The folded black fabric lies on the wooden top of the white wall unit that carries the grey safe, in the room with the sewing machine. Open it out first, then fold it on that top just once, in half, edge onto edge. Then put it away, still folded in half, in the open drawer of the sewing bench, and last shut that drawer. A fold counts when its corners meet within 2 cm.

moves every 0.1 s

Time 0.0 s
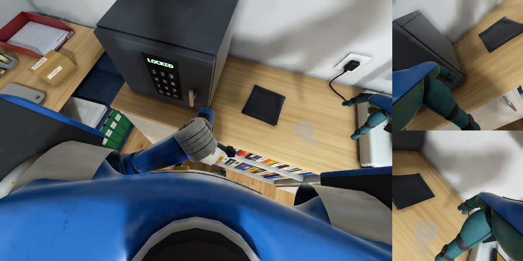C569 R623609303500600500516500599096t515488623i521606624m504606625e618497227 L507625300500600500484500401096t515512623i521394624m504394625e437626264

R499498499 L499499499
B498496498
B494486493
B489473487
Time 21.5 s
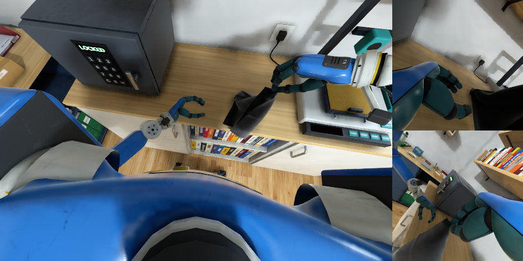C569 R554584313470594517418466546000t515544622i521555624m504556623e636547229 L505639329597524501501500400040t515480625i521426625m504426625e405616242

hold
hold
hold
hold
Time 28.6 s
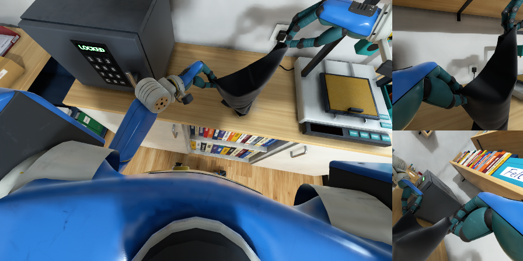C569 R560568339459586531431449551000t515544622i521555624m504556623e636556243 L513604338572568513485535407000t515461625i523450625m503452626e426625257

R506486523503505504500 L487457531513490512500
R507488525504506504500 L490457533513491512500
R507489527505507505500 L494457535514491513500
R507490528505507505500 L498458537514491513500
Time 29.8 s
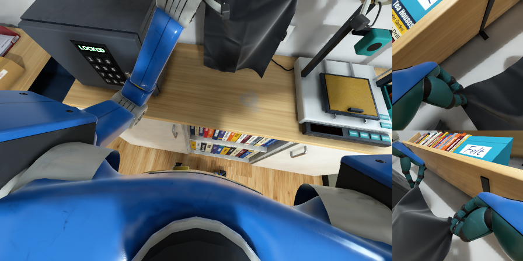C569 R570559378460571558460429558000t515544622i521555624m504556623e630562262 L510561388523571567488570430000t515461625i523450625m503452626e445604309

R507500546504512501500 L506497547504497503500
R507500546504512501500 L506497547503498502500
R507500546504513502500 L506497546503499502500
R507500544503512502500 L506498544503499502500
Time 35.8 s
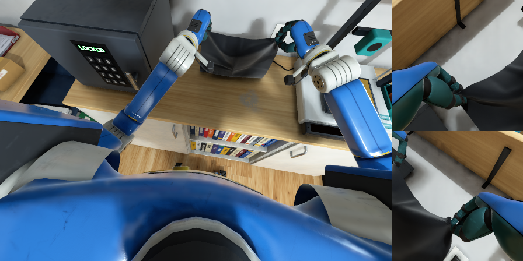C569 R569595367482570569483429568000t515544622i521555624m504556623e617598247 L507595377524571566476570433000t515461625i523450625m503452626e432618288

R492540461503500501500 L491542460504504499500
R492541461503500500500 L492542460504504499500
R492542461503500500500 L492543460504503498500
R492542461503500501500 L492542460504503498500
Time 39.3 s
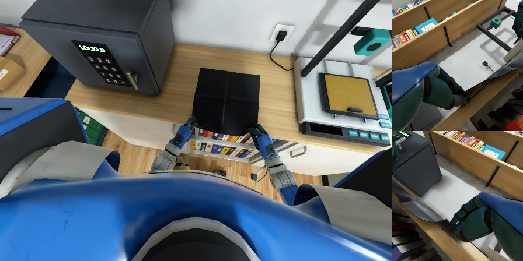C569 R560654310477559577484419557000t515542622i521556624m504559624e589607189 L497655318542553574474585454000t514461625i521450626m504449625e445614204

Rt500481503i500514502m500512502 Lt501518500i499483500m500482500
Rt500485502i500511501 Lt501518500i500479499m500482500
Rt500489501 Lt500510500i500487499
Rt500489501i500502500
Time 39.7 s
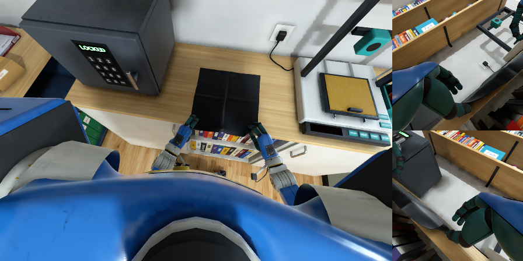C569 R560653310477559578484419556023t515531623i521569625m504569626e589607189 L498655319542553574474585454035t515479624i521428625m504429625e446614205

Rt500489501 Li500499500
Rt500488502
Rt500488502
Rt499487502
Rt499487502
Rt499486502
Rt499485503 L500499500
R500503499
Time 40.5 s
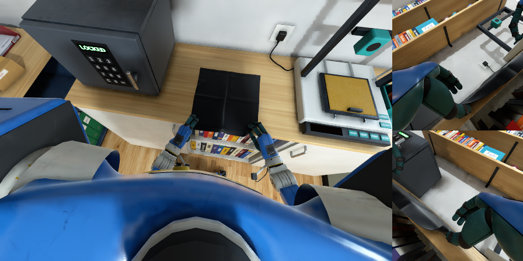C569 R560653310477558578484419556027t515528624i521569626m504569626e589607189 L498655319542553574474585454036t515479625i521428625m504428625e446614205

R500503499t500484502 L499499499
R500503499 L499500500
R500501498t500494500 L500501500
R500500496t500507499 L500502499
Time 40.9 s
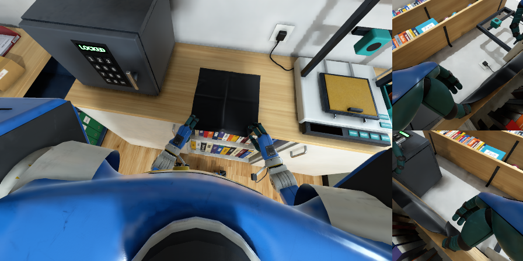C569 R560654309477559577484419557040t515514626i521569626m504569626e589607188 L497655318542553574474585454036t515479625i521428625m504428625e445614204

R501500494t500510499 L499503497
R501501492 L498504497
R501501491 L498504497
R501501491 L499504498e497501501
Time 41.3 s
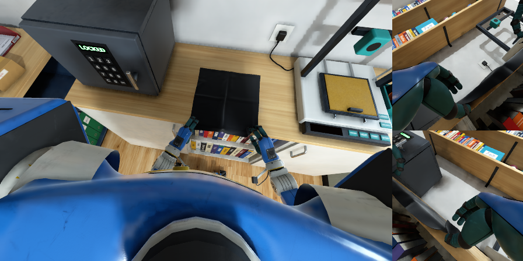C569 R560655306477559577484419557031t515523625i521569626m504569626e589605187 L497657317542553574474585454036t515479625i521428625m504428625e446614204

R501501491t500501500 L499504498e494501502
R501502491 L499503498e494501502
R501501491 L499502498
R501501492 L499502498
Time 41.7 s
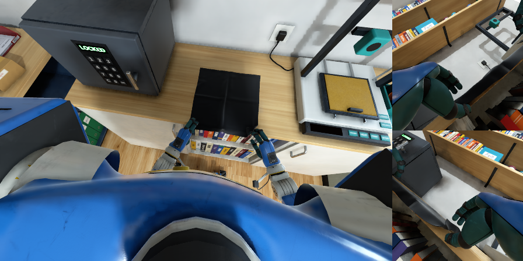C569 R561655303477559577484419557030t515524625i521569626m504569626e589604185 L497659316542553574474585454036t515479625i521428625m504428625e444614205

R500501494
hold
R499500499 L499500500
hold
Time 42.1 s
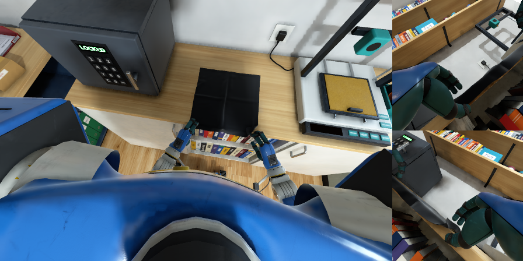C569 R562656301477559577484419557030t515524625i521569626m504569626e589603184 L497659316542553574474585454036t515479625i521428625m504428625e444614205

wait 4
L500499501
hold
hold
hold
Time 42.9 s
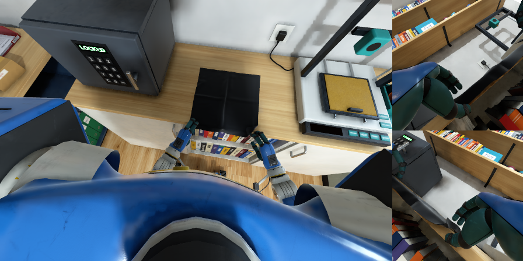C569 R562656301477559577484419557030t515524625i521569626m504569626e589603184 L497659316542553574474585454036t515479625i521428625m504428625e444614205

R499498502498497498500t500491500i500509500m500509500
R498498505495493497500t500485500i500515500m500515500
R498497509492489497500
R497497512491486497500
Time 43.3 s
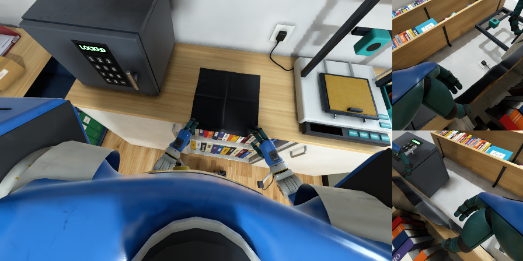C569 R561656303471565570474424560058t515511625i521583626m504583626e596601187 L497659316542553574474585454036t515479625i521428625m504428625e445614205

R495498514492488497500
R492499513495492497500
R489499512
R488499511499499499500
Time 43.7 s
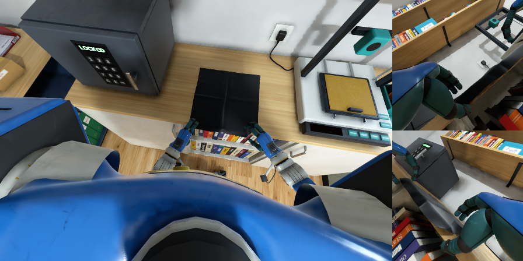C569 R557656308467571563466429562060t515509625i521584626m504584626e606599197 L497659316542553574474585454036t515479625i521428625m504428625e444614205

R489502510
R491504509
R495508505
R498510501
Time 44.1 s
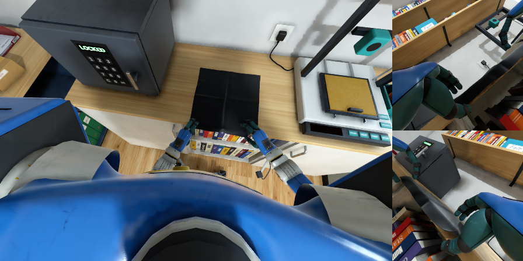C569 R555659311467571562466429562060t515509625i521584626m504584626e605602200 L497659316542553574474585454036t515479625i521428625m504428625e444614205

R503509495
R506505492
R509502489
R510500488
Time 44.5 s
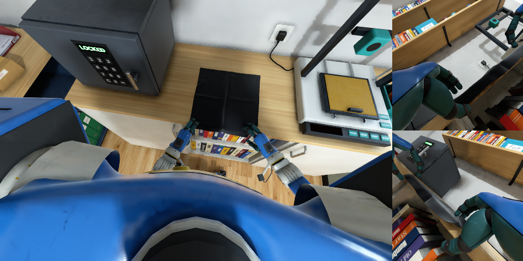C569 R558661308467571562466429562060t515509625i521584626m504584626e605602199 L497659316542553574474585454036t515479625i521428625m504428625e444614205

R511499488
R511499488
R511499487
R511499487
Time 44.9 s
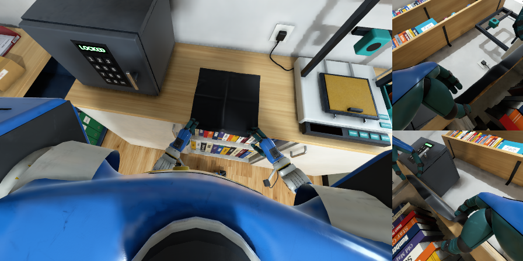C569 R563661303467571562466429562060t515509625i521584626m504584626e607598195 L497659316542553574474585454036t515479625i521428625m504428625e444614205

R511500486
R511500487
R508500490502502501500
R502498495505506502500t500505500i500495500m500495500
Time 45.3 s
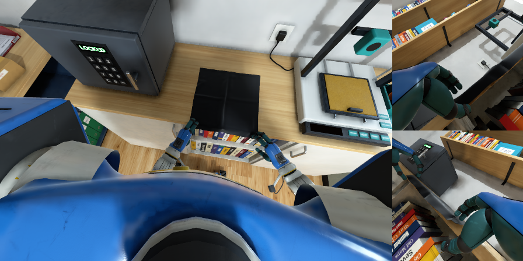C569 R567661298467569564468428561060t515509625i521584626m504584626e607595192 L497659316542553574474585454036t515479625i521428625m504428625e444614205

R495496500509510504500
R490494505511513504500i500495500m500495500
R489495506510512504500t500504500i500496500m500496500
R491496505508509503500t500504500
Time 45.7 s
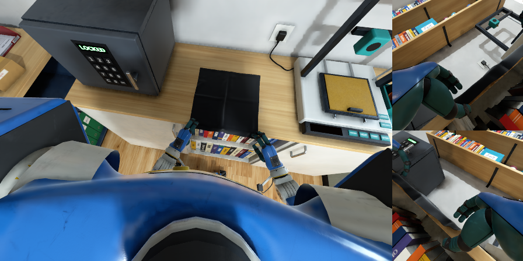C569 R564659300475558577482419555048t515515625i521578626m504578626e593602187 L497659316542553574474585454036t515479625i521428625m504428625e444614205

R495498503504505501500t500502500
Rt500506499i500495499m500497499
Rt500501500i500499500m500500499
Ri500501500
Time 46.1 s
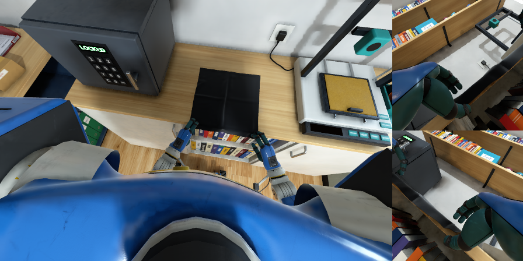C569 R563659301477556579484417554042t515518624i521575625m504576625e589605186 L497659316542553574474585454036t515479625i521428625m504428625e444614205

Rm500501500
R498498502 L500501501
R497497507 L500503502
R496497511t500503499i500498500 L500504505
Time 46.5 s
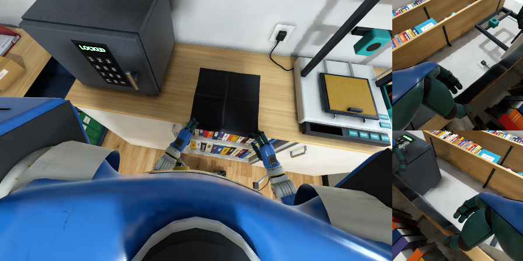C569 R563659303477556579483417554044t515517625i521576625m504576625e589605186 L497660317542553574474585454036t515479625i521428625m504428625e445614205

R495498514t500507499i500496500m500499500 L501503508
R495499514t500502500i500499500m500500501 L502501510
R496499513t500504500i500498500m500498500 L502499509
R498500510t500502500i500497500m500495500 L501498506
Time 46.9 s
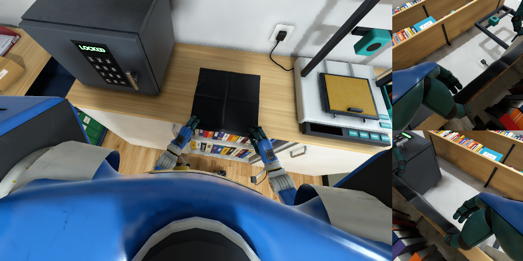C569 R561659308477556579484417554037t515522624i521573625m504575625e588608189 L498661320542553574474585454036t515479625i521428625m504428625e445616208

R499499507 L501497503
R499497503t500502500i500496500m500495500 L500495500t500496500i500502500
R499496499t500501500i500499500m499500500 L499494497t500492499i500504500m500502500
R500495497t500505499i500497499m500499499 L497494495t500499500i500504500m500504500
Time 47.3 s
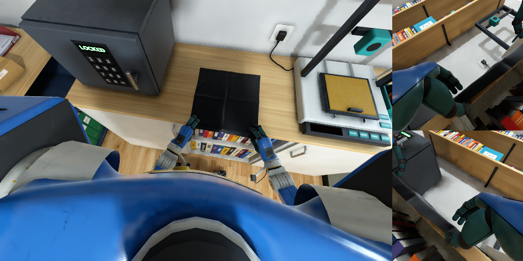C569 R561658309477556579484417554031t516524624i521570625m504571625e589608191 L498659320542553574474585454030t515475624i521431625m504429625e445616208

R500494496t500499500i500499500m500499500 L497494494t500499500i500501500m500502500
R499494496t500502500i500497500m500498500 L498494494t500497500i500502500
R499495498t499502501m500497501 L498494495i500503500m500504500
R500496499i500496500m500496500 L498494497t500496500i500505500
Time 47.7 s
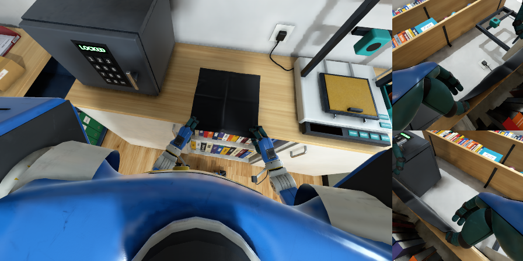C569 R561656308477556579483417554025t515527624i521566625m504568625e589607189 L498657318542553574474585454024t515472624i521434625m504433625e444614206

R500496500t500504500i500496500m500495500 L499494499t500497500m500505500
R500496500t500505500i500496500m500495500 L499495501t500496500i500504500m500505500
Rt500501500i500501500m500501500 L499496503t500499500i500501500m501500500
Rt500504499i500498500m500499500 L499498503t500495499i500504499m500501500
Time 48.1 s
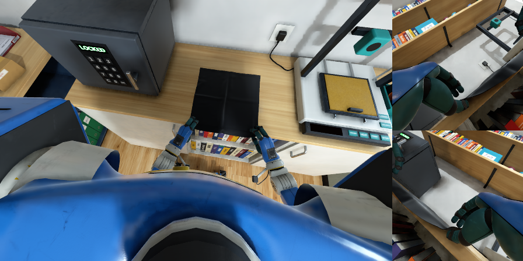C569 R562655308477556579483417554019t515531624i521564625m504565625e589606189 L498655318542553574474585454017t515469624i521438625m504436625e443614205

Rt500499500i500501500 Lt500499500i500502500
Rt500504499i500498499 Lt500496499i500503499m500503500
Rt500507498i500496499m500497499 Lt500502500i500499500m500499500
Rt501509498i500494499m500497499 Lt500498500i500501500m500501500
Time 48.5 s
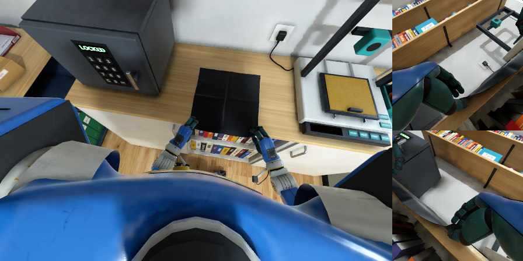C569 R562655308477556579483417554010t515536623i521560624m504562625e589606189 L498655319542553574474585454014t515467624i521440625m504437625e443614205

Rt501507498 Lt500502501i500498501
Rt500498502i500499501m500497501 Lt500497500i500501500m500502500
Rt499497502i500499501m500497501 Lt500493498i500505499m500503499
Rt499498502i500498501m500496501 Lt500496500i500505500m500505500
